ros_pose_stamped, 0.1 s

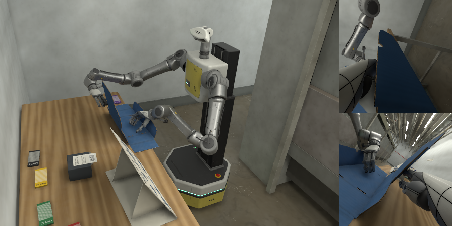R 725 -141 57, -4 46 -89, -7 88 46, 40, tips 30 105 101, 30 155 103, 5 167 110, -19 156 105. L 564 95 19, 64 -4 -76, -7 99 -10, 60, tips 12 -13 134, 25 -89 135, 7 -89 135, -11 -90 132. Base. Camera 1030 1543 1009, -38 -78 -50, -91 41 5
right_pose: {position: {x: 0.7254, y: -0.1405, z: 0.0567}, orientation: {x: 0.037, y: -0.971, z: -0.238, w: 0.009}}
right_gripper: {position: 0.0403}
right_thumb: {thumb_x: 0.0304, thumb_y: 0.1045, thumb_z: 0.1013}
right_index: {index_x: 0.0298, index_y: 0.1555, index_z: 0.1033}
right_middle: {middle_x: 0.0048, middle_y: 0.1666, middle_z: 0.1096}
right_ring: {ring_x: -0.0191, ring_y: 0.1560, ring_z: 0.1054}
left_pose: {position: {x: 0.5643, y: 0.0948, z: 0.0188}, orientation: {x: -0.049, y: 0.938, z: -0.037, w: 0.342}}
left_gripper: {position: 0.0598}
left_thumb: {thumb_x: 0.0124, thumb_y: -0.0129, thumb_z: 0.1340}
left_index: {index_x: 0.0250, index_y: -0.0890, index_z: 0.1352}
left_middle: {middle_x: 0.0065, middle_y: -0.0888, middle_z: 0.1352}
left_ring: {ring_x: -0.0112, ring_y: -0.0896, ring_z: 0.1316}
base: {forward: 0.0000, left: 0.0000, turn_left: 0.000}

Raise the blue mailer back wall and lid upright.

right_pose: {position: {x: 0.7139, y: -0.1396, z: 0.0574}, orientation: {x: 0.061, y: -0.974, z: -0.220, w: 0.000}}
right_gripper: {position: 0.0402}
right_thumb: {thumb_x: 0.0303, thumb_y: 0.1045, thumb_z: 0.1010}
right_index: {index_x: 0.0320, index_y: 0.1557, index_z: 0.1034}
right_middle: {middle_x: 0.0049, middle_y: 0.1678, middle_z: 0.1084}
right_ring: {ring_x: -0.0191, ring_y: 0.1561, ring_z: 0.1054}
left_pose: {position: {x: 0.5643, y: 0.0947, z: 0.0087}, orientation: {x: -0.047, y: 0.941, z: -0.035, w: 0.335}}
left_gripper: {position: 0.0451}
left_thumb: {thumb_x: 0.0134, thumb_y: -0.0188, thumb_z: 0.1339}
left_index: {index_x: 0.0284, index_y: -0.0885, index_z: 0.1356}
left_middle: {middle_x: 0.0063, middle_y: -0.0891, middle_z: 0.1359}
left_ring: {ring_x: -0.0112, ring_y: -0.0894, ring_z: 0.1315}
base: {forward: 0.0002, left: 0.0000, turn_left: 0.000}
